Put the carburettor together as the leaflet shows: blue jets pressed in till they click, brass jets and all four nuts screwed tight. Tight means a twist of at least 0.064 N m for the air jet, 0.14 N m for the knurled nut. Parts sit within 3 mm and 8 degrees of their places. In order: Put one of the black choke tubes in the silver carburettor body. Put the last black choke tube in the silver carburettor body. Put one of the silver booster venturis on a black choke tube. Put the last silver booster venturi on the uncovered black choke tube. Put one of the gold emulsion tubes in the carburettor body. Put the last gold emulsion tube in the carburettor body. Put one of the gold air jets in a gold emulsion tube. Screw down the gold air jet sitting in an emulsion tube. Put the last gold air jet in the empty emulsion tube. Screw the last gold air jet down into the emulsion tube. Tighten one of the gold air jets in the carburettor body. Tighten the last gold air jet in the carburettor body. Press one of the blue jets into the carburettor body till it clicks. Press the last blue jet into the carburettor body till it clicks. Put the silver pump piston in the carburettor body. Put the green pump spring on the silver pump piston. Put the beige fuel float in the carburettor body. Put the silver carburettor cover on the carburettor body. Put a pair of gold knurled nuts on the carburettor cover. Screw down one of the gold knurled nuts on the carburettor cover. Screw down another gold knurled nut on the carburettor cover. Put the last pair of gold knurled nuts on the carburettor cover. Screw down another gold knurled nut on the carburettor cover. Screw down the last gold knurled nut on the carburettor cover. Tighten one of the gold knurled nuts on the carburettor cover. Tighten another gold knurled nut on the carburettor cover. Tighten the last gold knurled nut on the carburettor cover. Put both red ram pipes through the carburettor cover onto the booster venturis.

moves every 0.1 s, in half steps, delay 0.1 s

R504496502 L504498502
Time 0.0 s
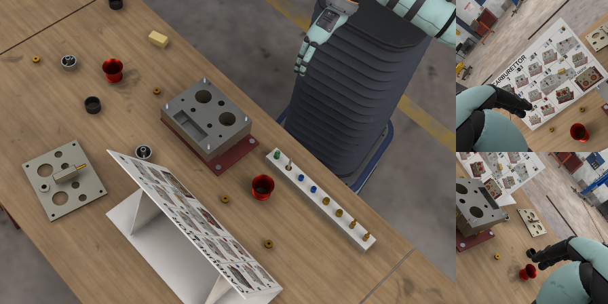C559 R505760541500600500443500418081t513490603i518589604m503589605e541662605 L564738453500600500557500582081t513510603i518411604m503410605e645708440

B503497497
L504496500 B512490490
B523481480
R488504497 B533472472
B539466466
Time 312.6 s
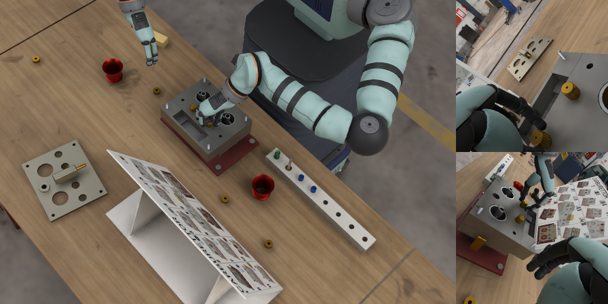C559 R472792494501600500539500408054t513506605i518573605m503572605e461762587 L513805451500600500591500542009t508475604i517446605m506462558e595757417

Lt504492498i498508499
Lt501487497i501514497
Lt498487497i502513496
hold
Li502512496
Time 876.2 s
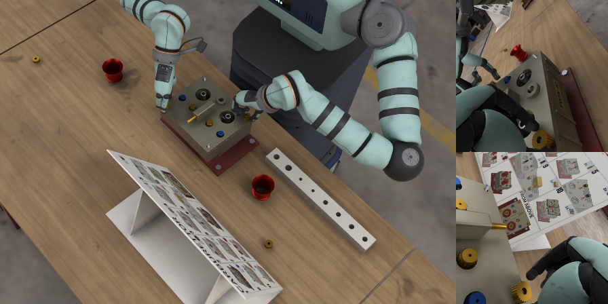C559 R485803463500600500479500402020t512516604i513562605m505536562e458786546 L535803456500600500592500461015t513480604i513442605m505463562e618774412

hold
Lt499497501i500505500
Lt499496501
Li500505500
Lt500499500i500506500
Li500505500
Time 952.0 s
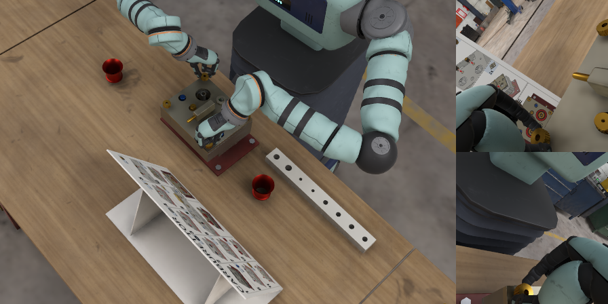C559 R509802485500600500600500506006t514526604i514552605m505537553e457784541 L513802435500600500591501542006t511473604i516447605m506462558e600763409

Lt499486497i502513496
Lt500486497i501513496
hold
Lt496498500i503501500
Lt495501500i504498500
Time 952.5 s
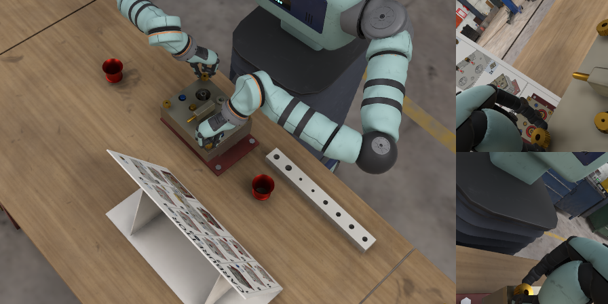C559 R509802485500600500600500506006t514526604i514552605m505537553e457784541 L513802435500600500591501542001t504470604i523451605m506462558e600763409

Lt496502500i503497500
Lt501505500i500495500
Lt507507500i493493500
Lt512507500i488494500
Rt498510497 Lt512505500i488496500
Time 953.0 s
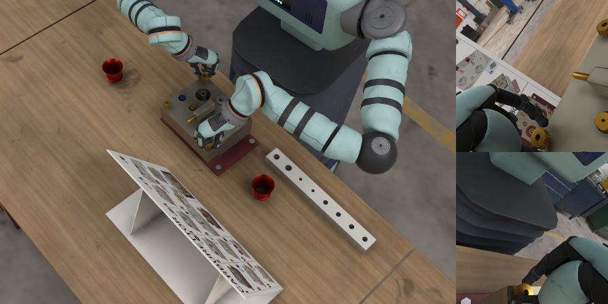C559 R509802485500600500600500506006t514526604i514552605m505537553e457784541 L513802435500600500591501542009t504475604i522445605m506462558e600763409

Lt508498499i493502499
L502498500t504491498i498509498
Lt501486497i501514497
Lt498488497i502513497
hold
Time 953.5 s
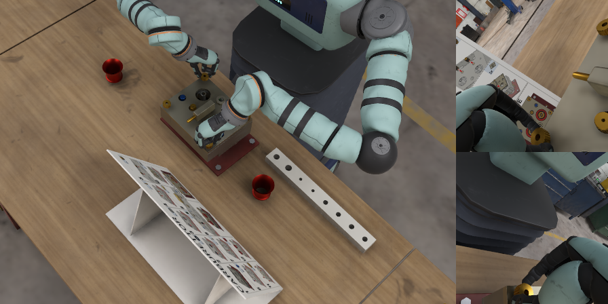C559 R509802485500600500600500506006t513526604i514552605m505537553e457784542 L513802435500600500591501542007t514474604i513447604m506462558e600763409

Lt498489497i503511497
Lt498488497i503512497
Lt498487497i504512496
Lt498487497i503512496
Lt499486497i503513496
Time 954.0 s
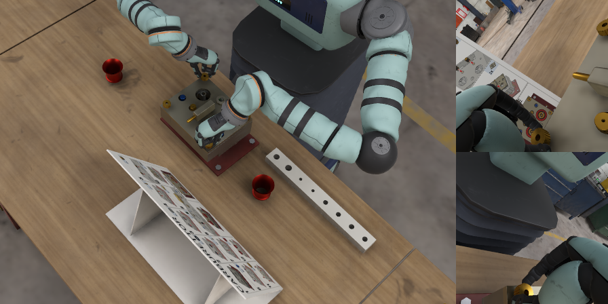C559 R509802485500600500600500506006t513526604i514552605m505537553e457784542 L513802435500600500591501542006t510473604i517448605m506462558e600763409

Lt499486497
Lt501486498i500513497
Lt496497500i502502500
Lt496500500i504499500
Lt495501500i504498500
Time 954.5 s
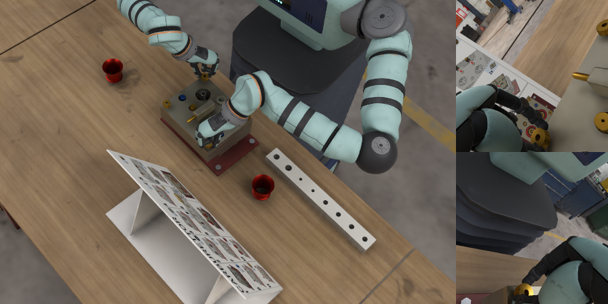C559 R509802485500600500600500506005t513526604i514552605m505537553e457784542 L513802435500600500591501542002t503471605i523450605m506462558e600763409

Lt499503500i502496500
Lt504506500i496494500
Lt511507500i490493500
Lt513505500i487495500
Lt510501499i491500499
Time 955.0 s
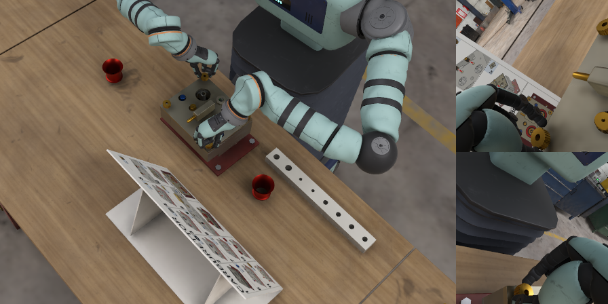C559 R509802485500600500600500506006t513526604i514552605m505537553e457784542 L513802435500600500591501542011t507476605i520443605m506462558e600763409

Lt505494498i496507498
Lt502488497i500512497
Lt501487497i501513497
Lt498489498i502512498
Lt498489497
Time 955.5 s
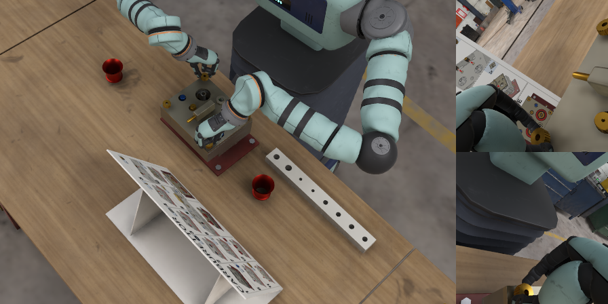C559 R509802485500600500600500506006t513526604i514552605m505537553e457784542 L513802435500600500591501542007t514474604i513446604m506462558e600763409

Lt497488497i503512497
Li504512496
Lt498487497
Lt498486497i503513496
Lt499485497i502513496
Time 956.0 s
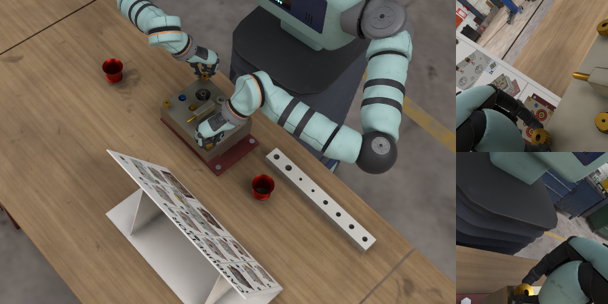C559 R509802485500600500600500506006t513526604i514552605m505537553e457784542 L513802435500600500591501542006t509473604i518448605m506462558e600763409

hold
Li499512496
Lt496499500i503500500
Lt494501500i504498500
Lt496502500i503496500
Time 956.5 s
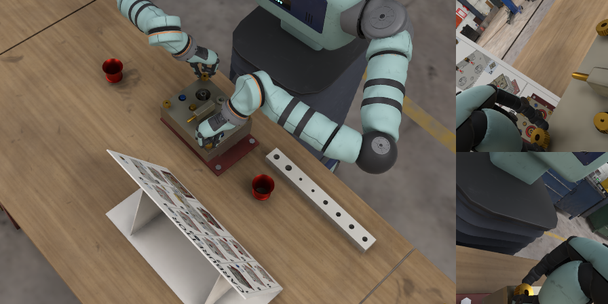C559 R509802485500600500600500505006t513526604i514552605m505537553e457784542 L513802435500600500591501542002t503471605i524451605m506462558e600763409

Lt501504500i498494500
Lt508506500i492493500
Lt513506500i488494500
Lt512503500i489498500
Lt508498499i494504500
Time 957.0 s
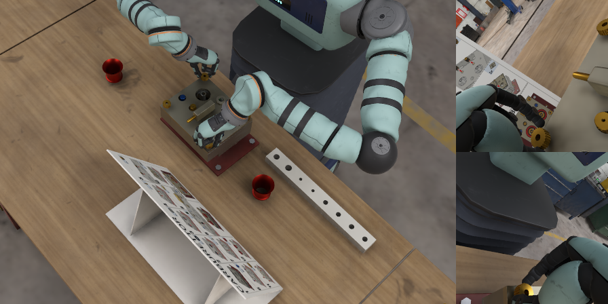C559 R509802485500600500600500506006t513526604i514552605m505537553e457784542 L513802435500600500591501542012t509477605i517443605m506462558e600763409

Lt503491498i499510498
Lt501487497i501514497
Lt498488497
Lt497489497i502512497
Lt497489497i503512497
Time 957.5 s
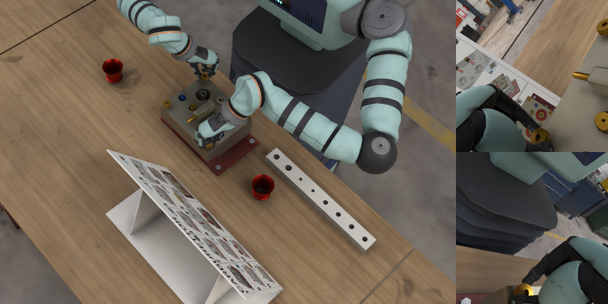C559 R509802485500600500600500506006t513526604i514552605m505537553e457784542 L513802435500600500591501542007t514474604i513446605m506462558e600763409

Lt497488497i504512496
Lt498487497i504512496
Lt498486497i503513496
Li502513496
Lt501486497
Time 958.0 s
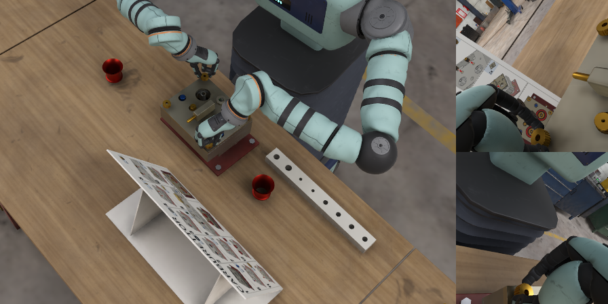C559 R509802485500600500600500506006t513526604i514552605m505537553e457784542 L513802435500600500591501542004t507472604i519448605m506462558e600763409

L502498500
Lt497498500i503501500
Lt496501500i505499500
Lt495502500i505498500
Lt499503500i501496500
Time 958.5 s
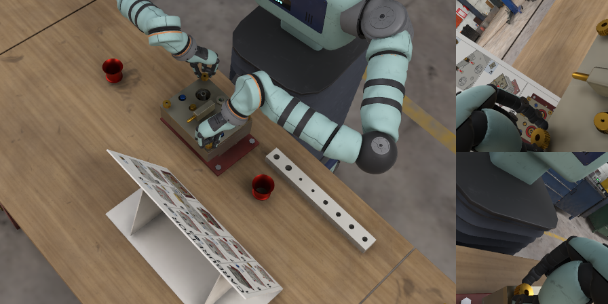C559 R509802485500600500600500506006t513526604i514552605m505537553e457784542 L513802435500600500591501542002t502471604i525450605m506462558e600763409

Lt505506500i494494500
Lt512506500i489494500
Lt513505500i488495500
Lt509500499i492500499
Lt505493499i497507499
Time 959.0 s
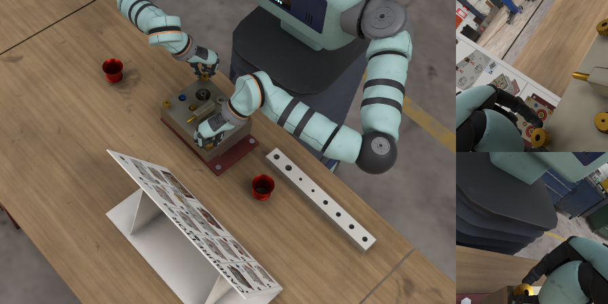C559 R509802485500600500600500506006t513526604i514552605m505537553e457784542 L513802435500600500591501542012t512477604i515442605m506462558e600763409

Lt502488497i501513497
Lt498488497i501513497
Li502511497
Lt497489497i502511497
Li503511497
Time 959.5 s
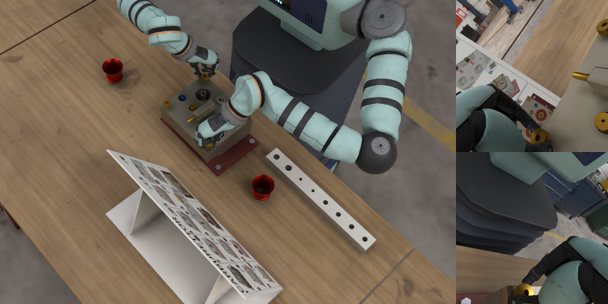C559 R509802485500600500600500506005t513526604i514552605m505537553e457784542 L513802435500600500591501542006t513473604i513447605m506462558e600763409

Lt498488497i504512497
Lt498487497
Lt498486497i503512496
Li501512496
Lt501486497i500512496
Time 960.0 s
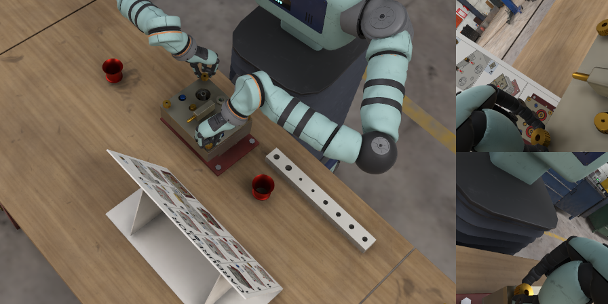C559 R509802485500600500600500506006t513526604i514552605m505537553e457784542 L513802435500600500591501542004t507472604i520449605m506462558e600763409

Lt497497500i503502500
Lt496499500i504500500
Lt495501500i505498500
Rt500510497 Lt497503500i502497500
Lt503506500i497494500
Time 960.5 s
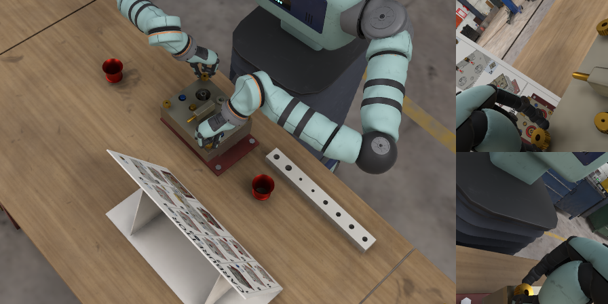C559 R509802485500600500600500506006t513526604i514552605m505537553e457784542 L513802435500600500591501542002t500471604i526450605m506462558e600763409

Lt510507500i491493500
Lt513506500i487494500
Lt511502500i490498500
Lt506496499i495505499
Lt503489498i500511498
